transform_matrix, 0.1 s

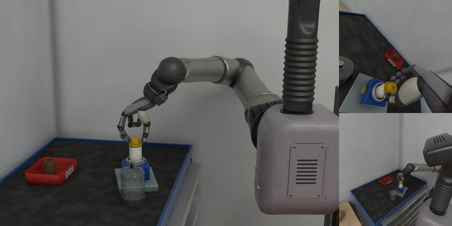R 401 -233 124, -2 1 -100, 95 -31 -2, 31, tips 13 17 104, 20 61 105, 5 61 105, -9 34 55. Base. Camera 331 1065 532, -1 -97 -25, -100 1 0
matrix: 0.308 0.951 -0.015 0.401 0.951 -0.308 0.006 -0.233 0.001 -0.016 -1.000 0.124; gripper: 0.031; thumb: 0.013 0.017 0.104; index: 0.020 0.061 0.105; middle: 0.005 0.061 0.105; ring: -0.009 0.034 0.055
base: 0.000 0.000 0.000

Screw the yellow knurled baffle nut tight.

matrix: -0.334 0.943 0.002 0.402 0.943 0.334 -0.003 -0.237 -0.004 0.001 -1.000 0.123; gripper: 0.032
